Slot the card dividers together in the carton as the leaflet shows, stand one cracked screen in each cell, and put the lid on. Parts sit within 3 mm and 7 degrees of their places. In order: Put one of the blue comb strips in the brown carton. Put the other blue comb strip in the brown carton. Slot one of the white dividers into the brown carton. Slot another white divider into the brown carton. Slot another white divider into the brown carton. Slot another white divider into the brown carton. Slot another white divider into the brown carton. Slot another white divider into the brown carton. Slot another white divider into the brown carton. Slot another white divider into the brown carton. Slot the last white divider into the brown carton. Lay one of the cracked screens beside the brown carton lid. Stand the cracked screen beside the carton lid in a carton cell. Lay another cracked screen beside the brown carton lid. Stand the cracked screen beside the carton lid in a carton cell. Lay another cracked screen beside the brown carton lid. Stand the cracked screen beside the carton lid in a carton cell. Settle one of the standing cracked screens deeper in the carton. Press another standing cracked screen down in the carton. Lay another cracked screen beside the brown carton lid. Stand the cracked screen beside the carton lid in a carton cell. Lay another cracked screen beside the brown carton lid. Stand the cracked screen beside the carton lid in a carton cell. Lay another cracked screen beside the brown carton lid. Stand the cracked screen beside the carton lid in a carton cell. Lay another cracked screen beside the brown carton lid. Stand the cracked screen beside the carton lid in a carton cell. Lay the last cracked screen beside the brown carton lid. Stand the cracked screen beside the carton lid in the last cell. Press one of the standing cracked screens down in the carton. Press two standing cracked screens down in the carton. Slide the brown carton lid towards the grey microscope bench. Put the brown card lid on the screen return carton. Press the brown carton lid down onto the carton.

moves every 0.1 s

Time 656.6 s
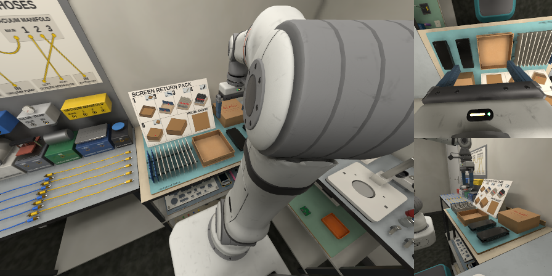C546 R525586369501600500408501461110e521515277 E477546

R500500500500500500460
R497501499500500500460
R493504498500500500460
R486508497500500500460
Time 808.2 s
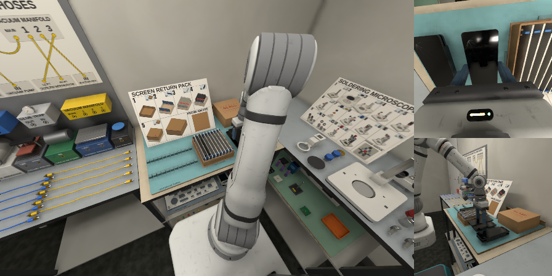C546 R546637386500600500408500461067e530523315 E477546

R500467500500501500500
R500471504500504500500
R500477508500508500500
R500487513500513500500
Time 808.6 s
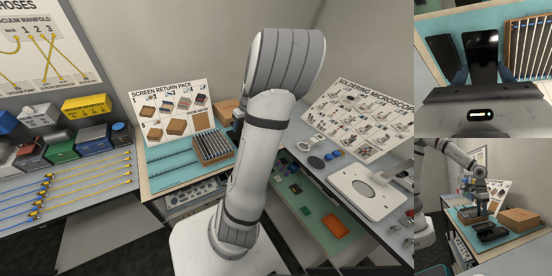C546 R545626388500600500405500468067e529521310 E477546

R499495515500517500500
R499500517500519500500
R499500518500519500500
R499500518500519500500
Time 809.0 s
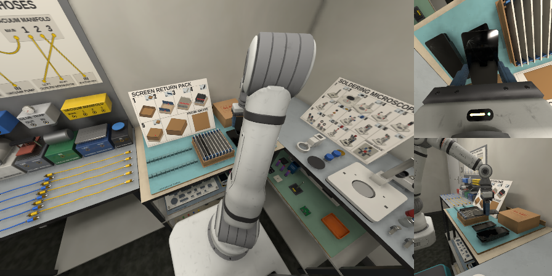C546 R545625395500600499400500495067e529522315 E477546

R499500518500519500500
R499501517500519500500
R499500517501519500500
R499500517501519500500
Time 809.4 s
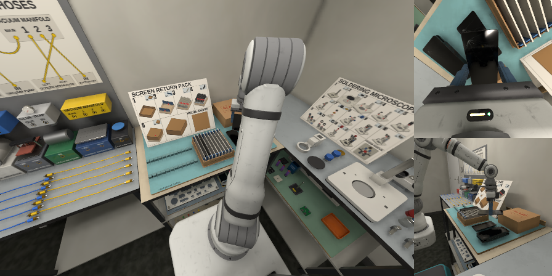C546 R544626402500600500402500522067e529525320 E477546

R500500517500519500500
R500500518500519500500
R499500518500519500500
R499500518500519500500
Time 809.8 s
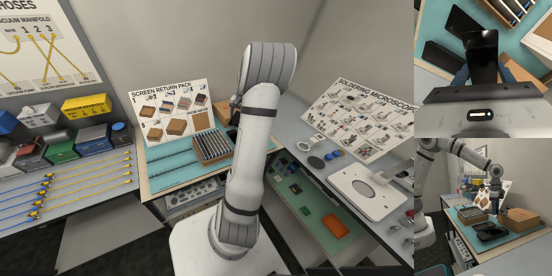C546 R544626410500600499412501548067e530528326 E477546

R499500518500519500500
R499500518501519500500
R499500517501519500500
R499500517500519500500
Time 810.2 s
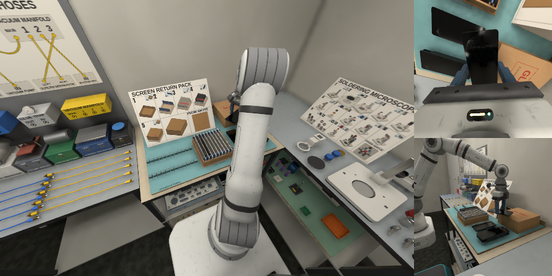C546 R543626417500600500429500570067e530531332 E477546

R499500517500519500500
R499500517500519500500
R499500516500518500500
R500500515500516500500
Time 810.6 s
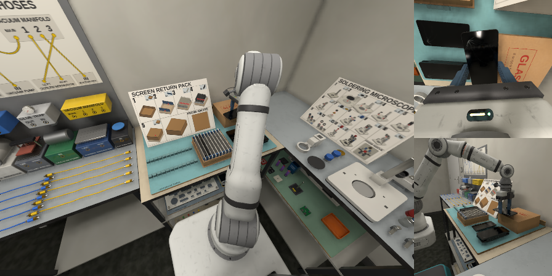C546 R543626423500600499447501585067e530535337 E477546

R500500513501513500500
R500503508501509500500
R499507505500506500500
R499510502
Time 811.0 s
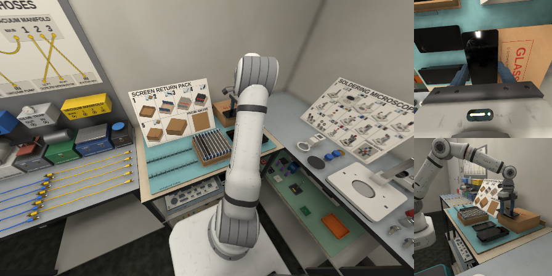C546 R543628428500600499460501592067e531538341 E477546

R500510501500501500500
R500509500
R500507500
R500504500
